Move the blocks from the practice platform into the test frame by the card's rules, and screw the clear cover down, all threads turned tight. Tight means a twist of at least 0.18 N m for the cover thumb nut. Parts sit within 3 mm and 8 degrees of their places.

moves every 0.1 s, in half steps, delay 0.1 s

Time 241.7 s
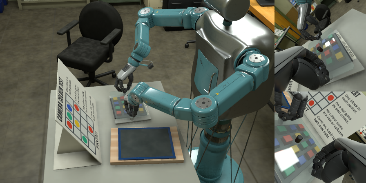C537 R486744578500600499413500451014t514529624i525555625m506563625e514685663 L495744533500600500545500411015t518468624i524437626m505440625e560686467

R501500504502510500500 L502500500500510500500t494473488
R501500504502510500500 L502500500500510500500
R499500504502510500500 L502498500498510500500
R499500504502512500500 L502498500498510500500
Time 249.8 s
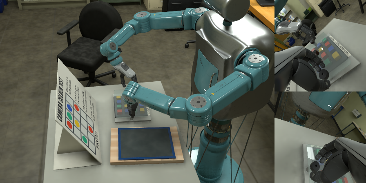C537 R490743581500600499583500445033t515523624i524570626m506571625e508684648 L495744534500600500517500401032t515477624i524430625m506430625e556689473

hold
hold
Rt500501500i500497499m500499500 Li500501500m500502500
Rt500505500i500493499m500495500 Lt501496501i500504500m500505500
Ri500494500 Lm500505500
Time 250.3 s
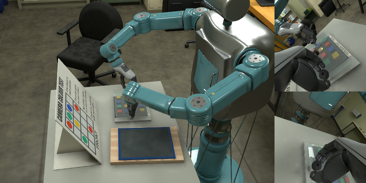C537 R490744581500600499583500445029t515524624i524567625m506569625e508685648 L495744534500600500517500401030t515476624i524431625m506432625e556689473

Rt500505500i500496500m500495500 Lt500496500i500504500m500505500
Rt500504500i500501500m501495500 Lt500495500i500504500m500505500
Rt500504500m501495500 Lt500495500i500504500m500501500
Rt500499500i500499500m500499500 Lt500495500i500505500
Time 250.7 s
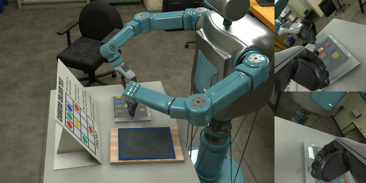C537 R490744581500600499583500445021t515529625i524566625m507564626e508685648 L495744534500600500517500401020t515471625i524436625m507436626e556689473

Rt501509498i499494499m499495498 Lt500501499i500502500
Rt502521493i498488497m499490495 Lt501490497i499504499m500507498
Rt503531487i498484494m499485492 Lt502478493i498509497m499513495
Rt503524490i498487495m500487494 Lt502476492i498510496m499513495
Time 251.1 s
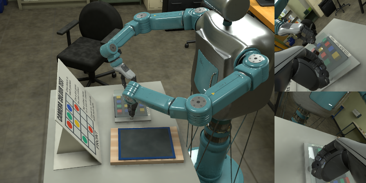C537 R490744581500600499583500445017t514532624i524564625m506563625e508685648 L495744534500600500517500401017t515470624i524438625m506437625e556689473

Rt503519493i498489497m500490496 Li498510496
Lt502477492i498511497m500512495
R500498500500508500500 Lt503476491i498511496
R500500500500520500500 Lt503475491m500513494
R500500500500526500500t504521492i498488496m499489495
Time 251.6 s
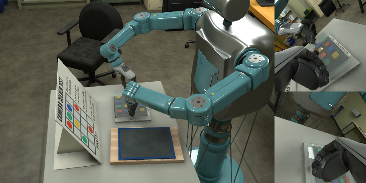C537 R490744581500600499581500442017t514531624i524563625m506563625e509685649 L495744534500600500517500401016t515469624i524438625m506437625e556689473

R500500500500526500500t505524491i498487496m499488495 Lt503474490i497512496
R498500500500526500500t506527489i498486495m499486494 Lm499514494
R498498500500526502500t507529488m499485493 Lt503473489
R498500498500526502500 Lt503472489i498513495
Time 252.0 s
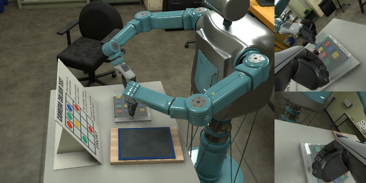C537 R490744581500600500569500428016t513532624i524562625m506564625e510685654 L495744534500600500517500401016t515469624i524438625m506437625e556689473

R498500498500526500500
R498498498498522500500 Lt503471488m499515493
R496500499498516500500 Li497513495
R496500499500510500500 Lt503470487
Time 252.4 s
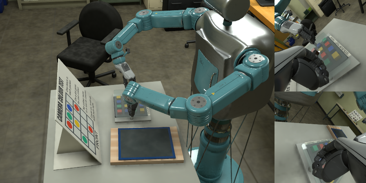C537 R490744581500600500557500418016t513532623i524561625m505564625e512685658 L495744534500600500517500401016t515469624i524439625m506437625e556689473

R496498499500510500500 Lt504469487i497514495m500516493
R496498499500510502500
R496500499500510502500
R496500499500510502500e501490506
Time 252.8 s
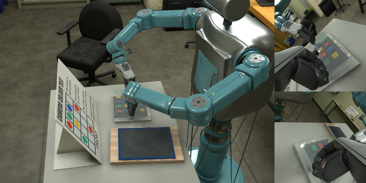C537 R490744581500600500551500414016t512532623i524561625m505564625e512685660 L495744534500600500517500401016t515469624i523438625m506437625e556689473

R496498499498510500500t509528488m500484492
R496498499498510500500
R496500499500510500500
R496498499500510500500
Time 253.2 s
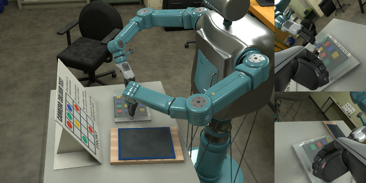C537 R490744581500600499546500411015t512532623i525561625m506564625e513684661 L495744534500600500517500401016t515469624i523438625m506437625e556689473

R496498499500510500500
R498498498500516502500t510528488
R498498498500522502500
R496498499500518500500
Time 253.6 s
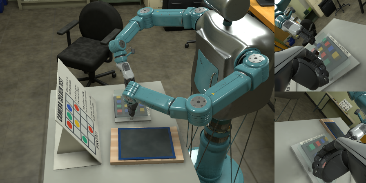C537 R490744581500600500538500407015t512532623i525561625m506564625e514684663 L495744534500600500517500401016t515469624i523438625m506437625e556689473

hold
Rt511528488i496487495m500484493
R496498499498502502500
hold
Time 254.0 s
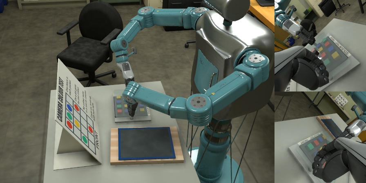C537 R490744581500600500533500405015t513532623i525561625m506564625e514684664 L495744534500600500517500401016t515469624i523438625m506437625e556689473

hold
R500500500500500500500
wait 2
Rt512528488
Rt511527489 Lt503471488i498514495m499515493
Rt506513496i498494498m500492497 Lt501485495i499507498m500507497
Rt499500500i500501500m500500501 Lt500501500i499500500m501500500
Rt499499500m500501500 Li500499500m501499500
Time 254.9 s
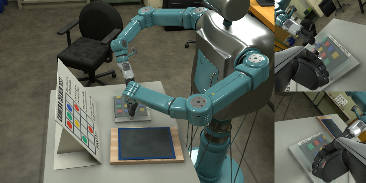C537 R491744581500600500533500406016t514532624i524561625m506565625e514684664 L495744534500600500517500401017t515469624i524438625m506437625e556689473

Rt500499500i500502500m500501500 Lt500501500i500498500m500499500
Rt500499500i500502500m500502499 Lt500501500i500498500m500498500
Rt500497500i500503500m500503500 Lt500502500i500497500m500497500
Rt501490500i500510500m500509500 Lt500509500i500490500m500491500
Rt502487500i500516500m500511500 Lt500513500i500486500m500487500
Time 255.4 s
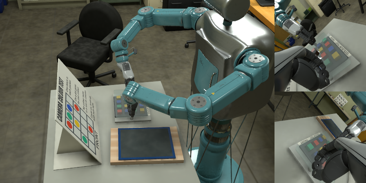C537 R490744581500600500533500405024t513528624i525566625m506569625e514684664 L495744534500600500517500401024t515473624i524434625m506433626e556689473

Ri499511500m500507500 Lt500510500i500490500m500491500
Ri499504500 Li500496500
hold
Rt501499501
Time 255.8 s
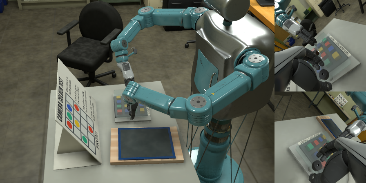C537 R490744581500600500532500405046t514516624i524578625m506577625e514684664 L495744534500600500517500401047t515484625i524422625m506423626e556689473

hold
hold
R498494500 L500494500
R498482498 L500482500
R498460500 L502462498
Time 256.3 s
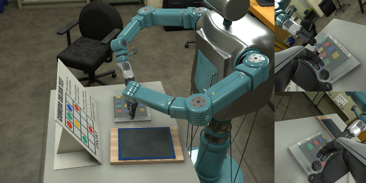C537 R490742581500600500532500405047t515516625i524578625m506577625e514683664 L495742534500600500517500401047t515484625i524422625m506423626e556688473

R501440504 L503440495
R509428517 L514428485
R518424535 L525426471
R524436545 L532436462e527464459
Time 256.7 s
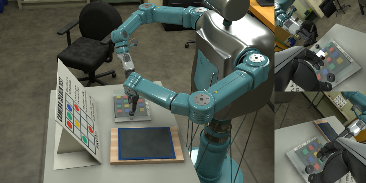C537 R492728585499600499532500405047t515516625i524578625m506577625e516677669 L498728531499600500517500401047t515484625i524422625m506423626e558682468

R522452545 L532452462
R516470536 L525468469
R512482522 L517480479
R506490513 L508490488
